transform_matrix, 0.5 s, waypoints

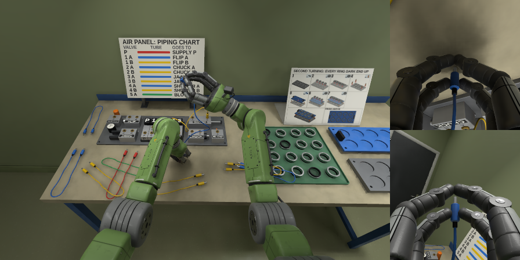R 657 25 416, 30 85 43, 80 -47 37, 0, tips 19 -7 146, 18 5 146, -18 11 146, -18 -12 147. L 637 68 29, 24 -13 -96, 50 87 1, 0, tips 18 5 146, 18 -8 146, -18 -12 147, -18 12 146. Base. Head 0 46. Camera 116 0 744, 70 0 -72, 0 -100 0
right matrix: -0.514 0.805 0.298 0.657 -0.235 -0.466 0.853 0.025 0.825 0.368 0.428 0.416; gripper: 0.000; thumb: 0.019 -0.007 0.146; index: 0.018 0.005 0.146; middle: -0.018 0.011 0.146; ring: -0.018 -0.012 0.147
left matrix: -0.833 0.501 0.236 0.637 0.484 0.866 -0.128 0.068 -0.268 0.008 -0.963 0.029; gripper: 0.000; thumb: 0.018 0.005 0.146; index: 0.018 -0.008 0.146; middle: -0.018 -0.012 0.147; ring: -0.018 0.012 0.146
base: 0.000 0.000 0.000
head: 0.001 0.798

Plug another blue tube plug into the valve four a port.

right matrix: -0.643 0.663 0.384 0.664 0.102 -0.423 0.900 0.014 0.759 0.618 0.204 0.384; thumb: 0.019 -0.005 0.145; index: 0.018 0.001 0.144; middle: -0.018 0.006 0.145; ring: -0.018 -0.006 0.145
left matrix: -0.837 0.493 0.236 0.636 0.477 0.870 -0.125 0.068 -0.267 0.008 -0.964 0.035; thumb: 0.018 0.000 0.144; index: 0.018 -0.001 0.143; middle: -0.018 -0.005 0.144; ring: -0.018 0.005 0.144
